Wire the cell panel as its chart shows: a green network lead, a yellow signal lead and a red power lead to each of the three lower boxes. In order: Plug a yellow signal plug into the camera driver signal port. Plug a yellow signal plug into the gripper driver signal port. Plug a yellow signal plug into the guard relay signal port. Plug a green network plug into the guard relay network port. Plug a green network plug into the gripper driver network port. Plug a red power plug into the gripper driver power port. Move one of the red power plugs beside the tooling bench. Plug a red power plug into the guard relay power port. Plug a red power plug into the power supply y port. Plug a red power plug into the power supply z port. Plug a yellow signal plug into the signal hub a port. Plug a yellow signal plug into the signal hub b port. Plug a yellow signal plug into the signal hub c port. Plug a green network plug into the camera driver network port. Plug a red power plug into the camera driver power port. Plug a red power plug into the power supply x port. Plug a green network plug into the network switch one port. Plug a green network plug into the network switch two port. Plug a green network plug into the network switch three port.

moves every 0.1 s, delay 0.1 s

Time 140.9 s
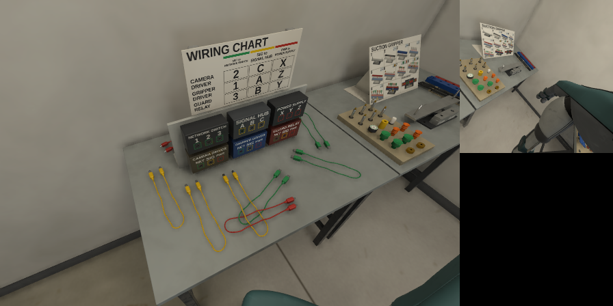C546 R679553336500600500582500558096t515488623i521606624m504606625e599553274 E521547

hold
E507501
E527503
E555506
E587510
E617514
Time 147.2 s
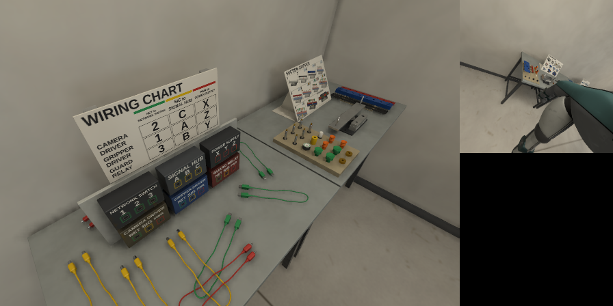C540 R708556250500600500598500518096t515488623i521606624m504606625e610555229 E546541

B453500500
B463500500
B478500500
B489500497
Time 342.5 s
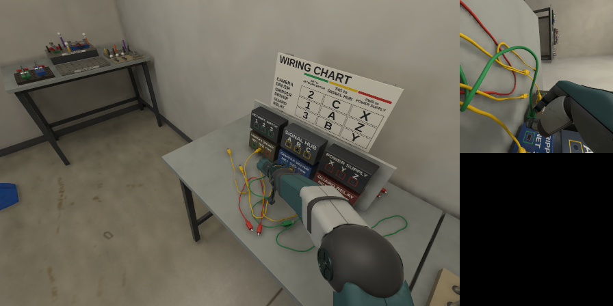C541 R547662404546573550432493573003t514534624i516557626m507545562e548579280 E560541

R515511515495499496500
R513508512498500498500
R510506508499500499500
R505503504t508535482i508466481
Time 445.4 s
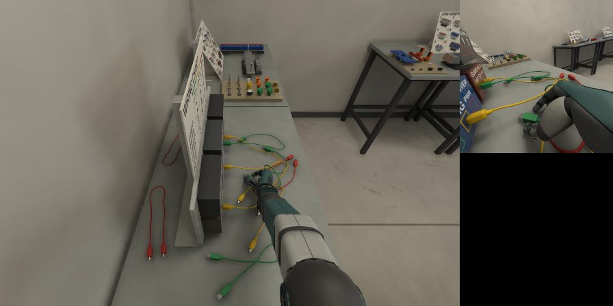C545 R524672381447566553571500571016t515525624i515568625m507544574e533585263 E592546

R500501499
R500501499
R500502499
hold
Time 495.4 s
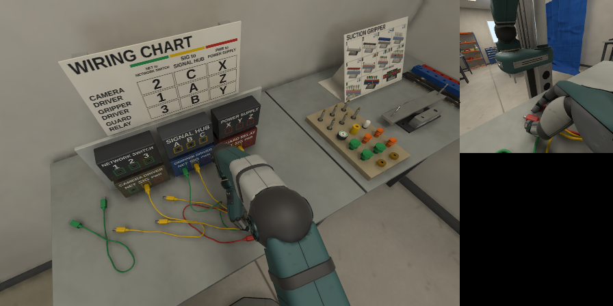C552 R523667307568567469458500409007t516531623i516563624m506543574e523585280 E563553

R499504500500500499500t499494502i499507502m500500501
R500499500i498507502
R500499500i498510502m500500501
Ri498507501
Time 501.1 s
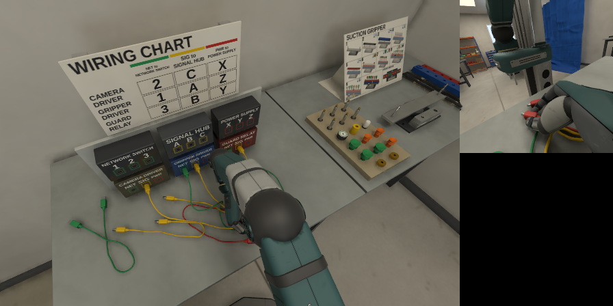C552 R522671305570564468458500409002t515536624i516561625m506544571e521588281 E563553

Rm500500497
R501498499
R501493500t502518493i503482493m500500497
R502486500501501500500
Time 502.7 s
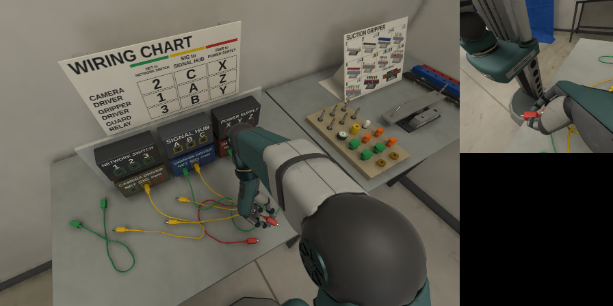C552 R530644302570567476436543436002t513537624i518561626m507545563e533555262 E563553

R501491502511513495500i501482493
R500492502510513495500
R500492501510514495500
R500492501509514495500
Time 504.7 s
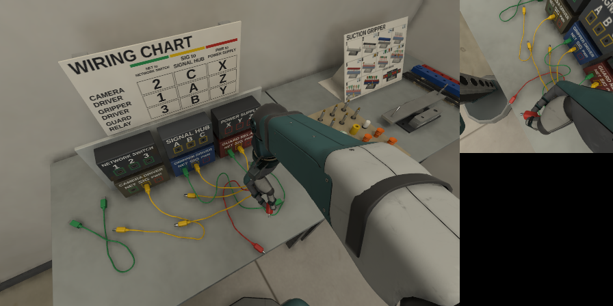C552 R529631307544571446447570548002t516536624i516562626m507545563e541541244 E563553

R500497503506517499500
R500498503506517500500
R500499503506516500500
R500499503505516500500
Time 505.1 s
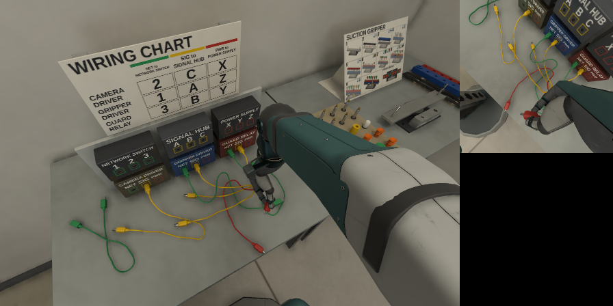C552 R528631308531575442461566565002t516536624i516562626m507545563e543539241 E563553

R500499503506517500500
R501499503506517501500
R501499503506517501500
R500499503505517501500
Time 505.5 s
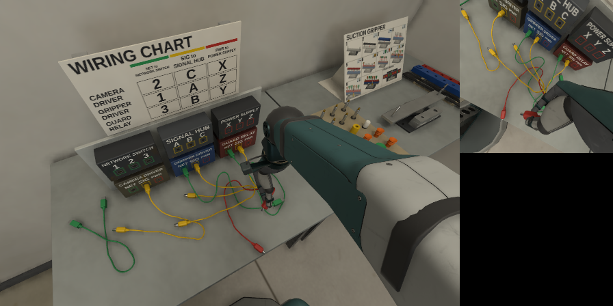C552 R527630309516580443478560577002t516536624i516562626m507545563e544538238 E563553

R499500503505517502500
R498499503505516502500t501518494
R498499503506516502500
R497500503506517503500
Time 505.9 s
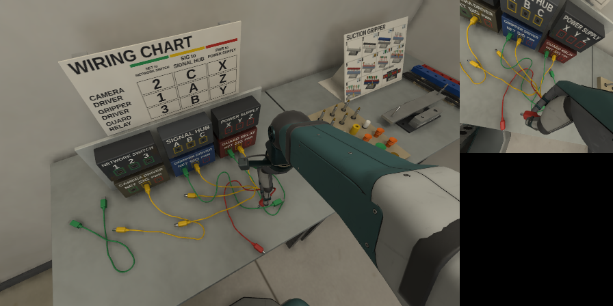C552 R526630311501585447497553584002t516536624i516562626m507545563e545536234 E563553

R497500503505517503500
R497499504505516503500
R497501504505516503500
R496502505505517504500
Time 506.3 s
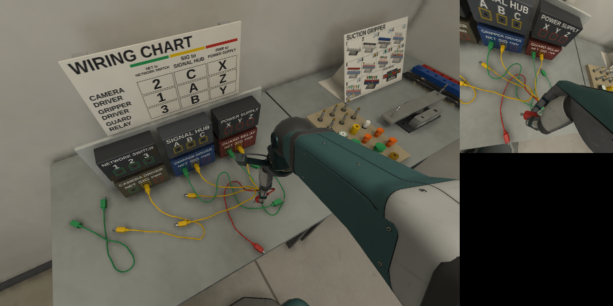C552 R524631313485588455515547587002t515536624i516562626m507545563e546535231 E563553

R496502505505517504500
R496501505504516504500
R495501505504516505500
R494502505505516505500
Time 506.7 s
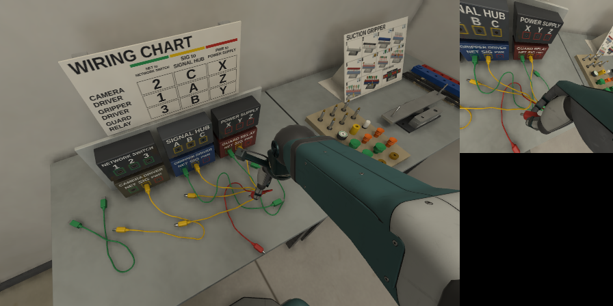C552 R522631315470589466533544584002t515536624i516562626m507545563e546534229 E563553

R494502505505516506500
R494503505504516506500
R493503506504516506500
R493503506504516507500
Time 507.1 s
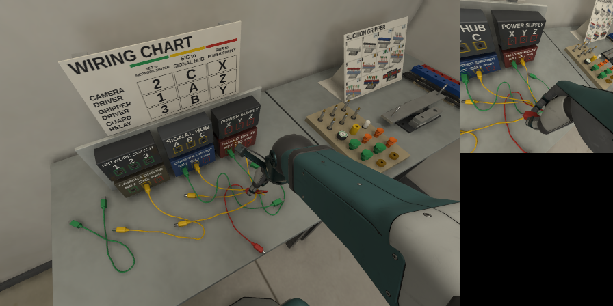C552 R518633318456587480549542577002t515536625i516562626m507545563e546534227 E563553

R492502506504516507500
R492503507504516508500
R491505508504515508500
R490505509504515508500
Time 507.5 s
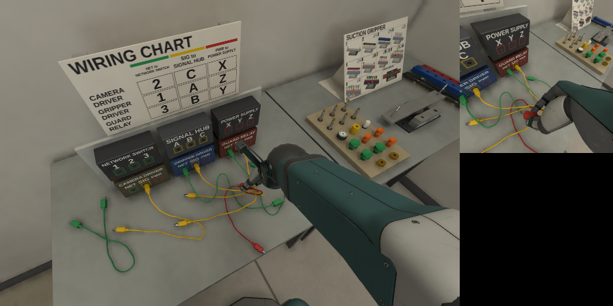C552 R514634322444583497561544566002t515536625i516562626m507545563e545534227 E563553

R490505509504515509500
R490506510503515509500
R488510511503515510500
R486515513503514510500
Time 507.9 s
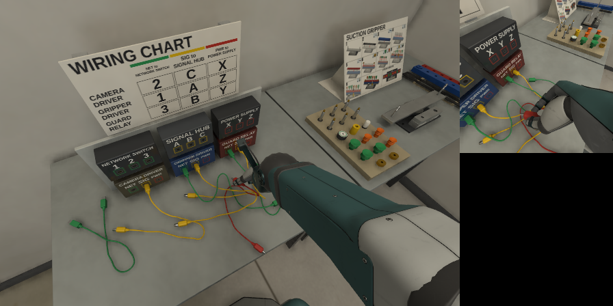C552 R510636327435575514568549554002t515536625i516561625m507545563e544535229 E563553

R485519514503514510500t502519492i503480492
R485521516503514511500t502518493i503481493
R483523518503514511500t502522491i503477491
R482526519502513511500t503526488i504473488
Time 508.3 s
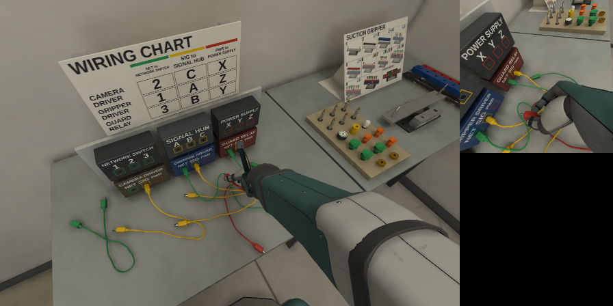C552 R503644333429563530569558542002t515536624i516561625m507545563e541538237 E563553

R481528519502512511500t503530486i506470486
R482527516501510509500t504533483i507467483
R490516509501505505500t505536481i507463480
Rt505536480i507463479
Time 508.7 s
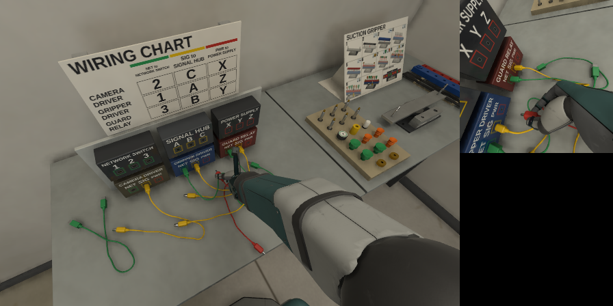C552 R495654341426553542566567533001t515537624i516561625m507545563e535544248 E563553

Rt505532484i507466483
Rt503525489i505473488m500501499
Rt502518493i503479492
R499500500500501500500t502517494i503481493m500500499
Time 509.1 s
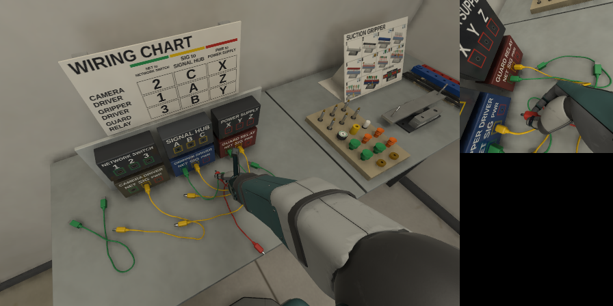C552 R495655341426552543566567533002t515537624i515561625m507546562e534545250 E563553

R493507509500503503500
R484517522500505505500m500499501
R480520529499505505500
R482515528t502519493
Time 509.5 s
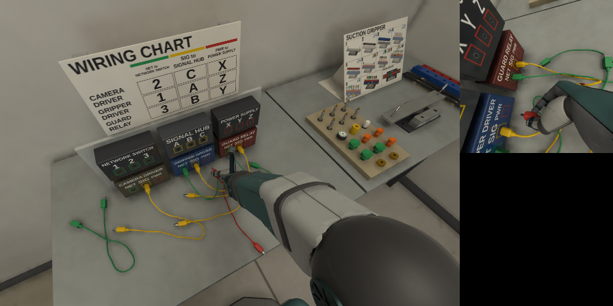C552 R491659347426549546564570530002t515536624i515561625m507545562e532548254 E563553

R488507522500501502500t503523491i504477491
R492504516t503527488i505473488
R496502510t503523490i505477490
Rt502518493i503482493
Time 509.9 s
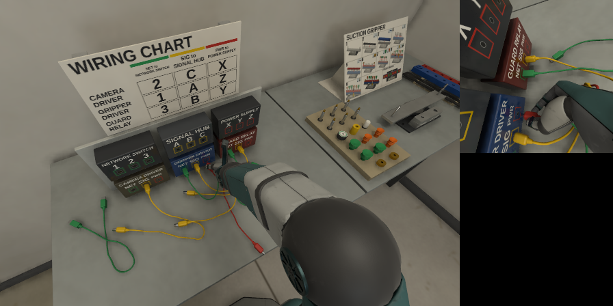C552 R486662356426547547563572528002t515537624i517561625m507545562e528556261 E563553

hold
Ri492485494
hold
R500500500
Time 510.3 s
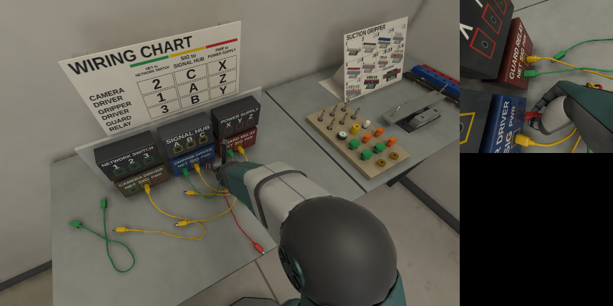C552 R486662356426547547563572528000t512538623i516560625m507545563e528556262 E563553

hold
hold
hold
hold
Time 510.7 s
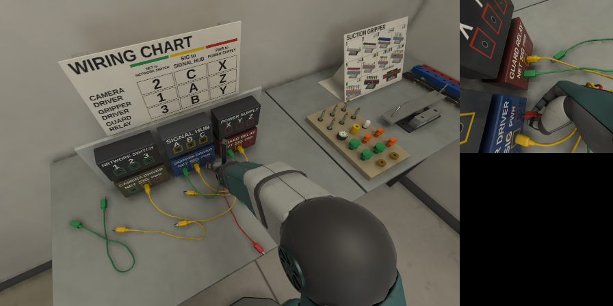C552 R486662356426547547563572528000t513538623i516560625m507545563e528556262 E563553

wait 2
Rt503514495i502485495
Rt503511496i502488496
Rt503509497i502490497
Rt502507498i501492497
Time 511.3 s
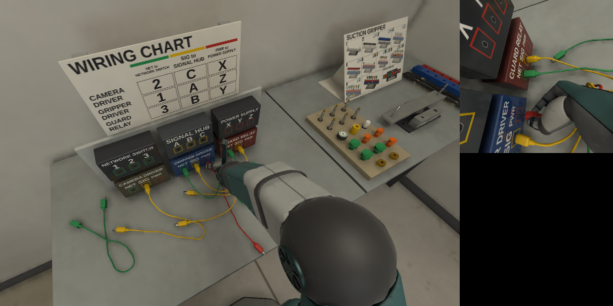C552 R486662356426547547563572528000t513538623i516560625m507545563e528556262 E563553

Rt502507498i501493498
Rt501506498
Ri501494499
Rt501505499m500500501
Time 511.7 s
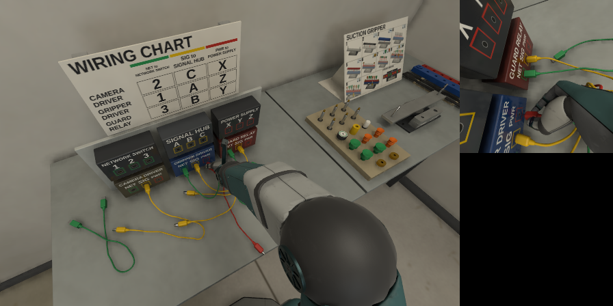C552 R486662356426547547563572528000t514537624i516560625m507545563e528556262 E563553

Rt501507498i501493498m500500502
R499500500499502501500t502512496i502487495
R499500501498504503500t502517494i503483494
R499499501498505503500i503484494m500500499
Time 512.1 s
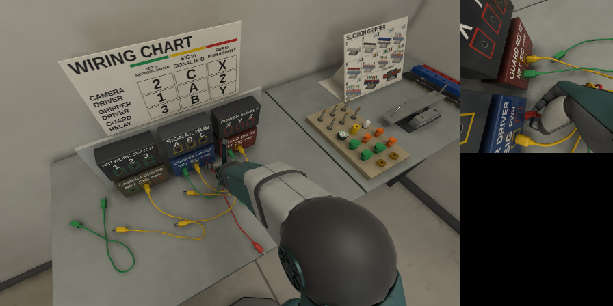C552 R485662356426547548563572527000t514537624i516560625m507545564e528556262 E563553

R499499500498505503500t503517494i502484494
R499499499498505503500t504517494
R499500500498505503500i502483494
R499500500499503502500
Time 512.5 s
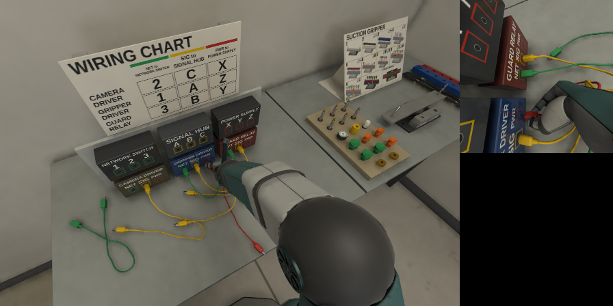C552 R485662357427545551562576520000t513538624i516559625m507545563e528556262 E563553

R499500500
hold
hold
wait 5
R501499500
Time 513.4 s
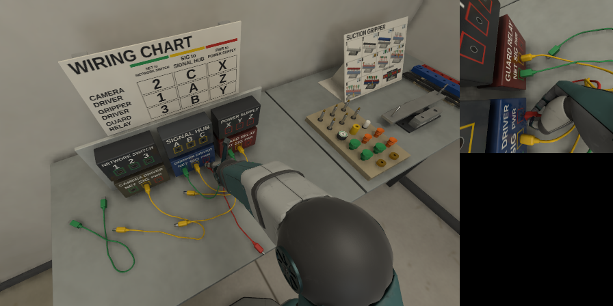C552 R485662357428544553561577518000t514538624i516559625m507545563e528556262 E563553

hold
R501500501
hold
R499500501
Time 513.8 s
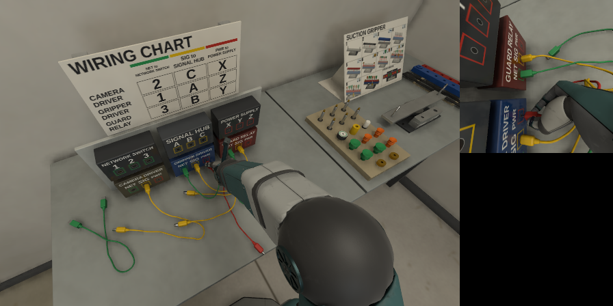C552 R485662357428545553561577518000t514538624i516559625m507545563e528556262 E563553

hold
R499500501
R500500502i503483493
R500500500t503519492i503481492
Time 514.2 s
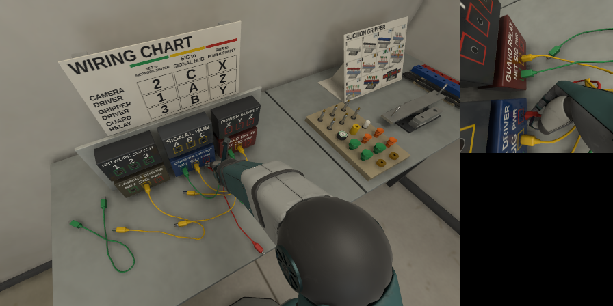C552 R485662357428545553561577518000t513538624i516559625m507545563e528557262 E563553

Rt504523490i504478490
hold
hold
Rt505522491
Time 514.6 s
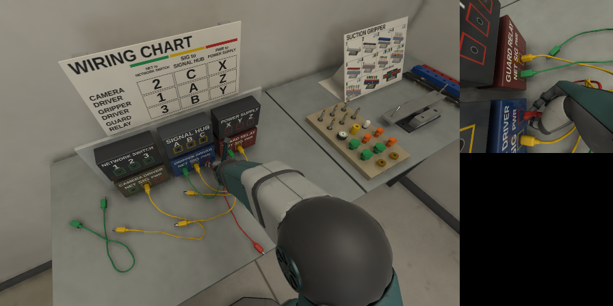C552 R485662357428545553561577518000t512539623i521558625m507545563e528557262 E563553

hold
Rt507520492i497480491
Rt506515495i496485494m500500499
hold
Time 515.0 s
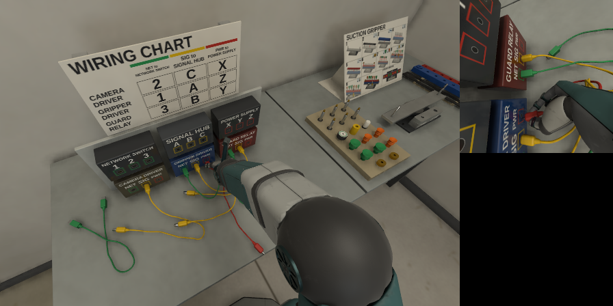C552 R485662357428544553561577518000t509539623i516559625m507545563e528557262 E563553

Rt507517494
hold
hold
R502500499t505514495i502486495
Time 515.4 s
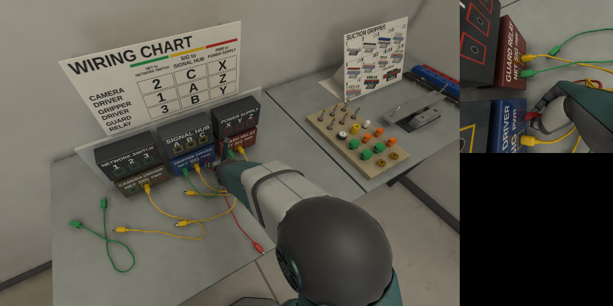C552 R485662357428544553561577518000t511538624i516559625m507545562e528557262 E563553

R503500497501499499500t505512496i502489496
R504500495502498499500t505510497i502490497
R504500495503497498500t504509498i501492498
R504500495503496498500t503508498
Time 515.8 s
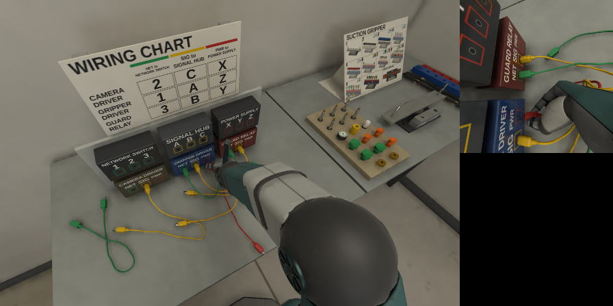C552 R486662356427544552561576521000t513537624i516560625m507545562e528556262 E563553

R504500495504495497500t502507498i501493498
R504500496505494496500m500500501
R504501497506493495500t501506498
R504501498506492494500
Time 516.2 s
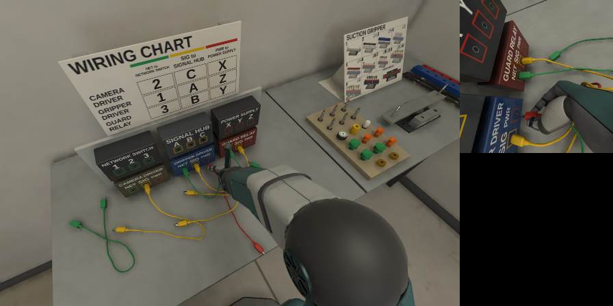C552 R488662354425545549563572530000t513537624i516560626m507545563e529555261 E563553

R504500498506491494500i501494498m500500501
R503500498506491493500
R503500498506491493500t500506498m500500501
R503501498505491493500m500500501
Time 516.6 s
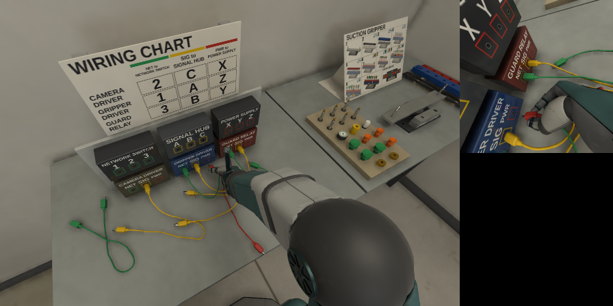C552 R489662353424548543564562544001t513537624i516560625m507545564e530554261 E563553

R503501499505491493500
R502501499506491493500m500500501
R502501499506492493500
R502501498505492493500
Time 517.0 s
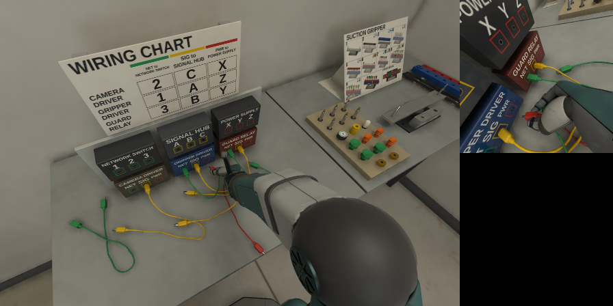C552 R490663352424553537564552557001t512537624i516560625m507545565e531554261 E563553

R502501498505492493500
R502501499506491492500
R502501499506491492500
R502501498506492493500
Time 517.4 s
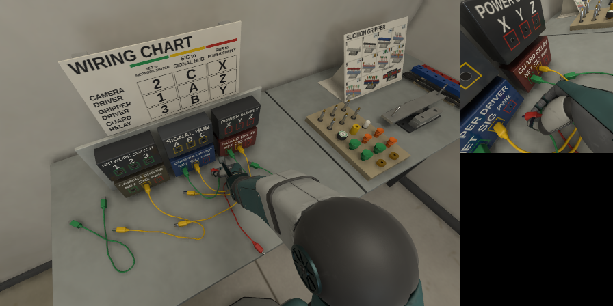C552 R491664352425558532561540569001t512537624i516560625m507545565e531555261 E563553

R502502497506492493500
R501503497507492493500
R501503498507492493500
R501503499507493493500
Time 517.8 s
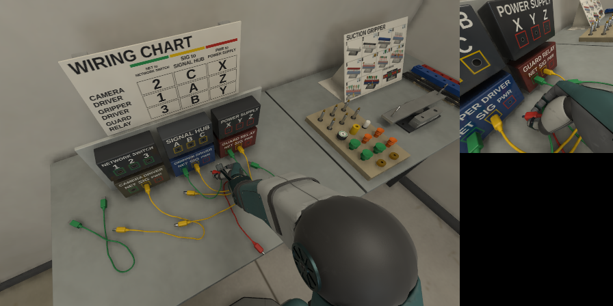C552 R492665351428563530556526579001t512537624i516560625m507545565e531555262 E563553

R502503498508493493500
R502504497508493493500
R501504497508494494500
R500505498507494494500
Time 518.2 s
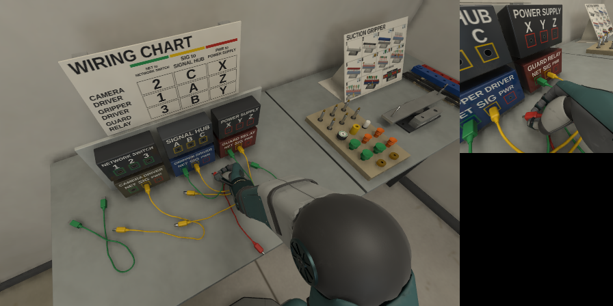C552 R493667350432567529549512586001t512537624i516560625m507545565e531556263 E563553

R500505498506495495500
R500504498505496496500
R500503499504498498500
R500502500502499499500
